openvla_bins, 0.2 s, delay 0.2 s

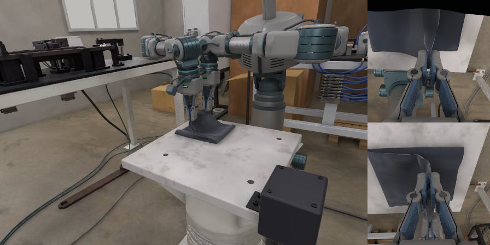R 28 -24 747, 9 89 44, -84 -17 52, 3. L 89 -59 830, -1 95 31, -83 -18 53, 3. Base. Camera 987, -7 -93 -36

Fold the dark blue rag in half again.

123 140 136 128 128 128 0 123 139 136 128 128 128 0 128 128 128
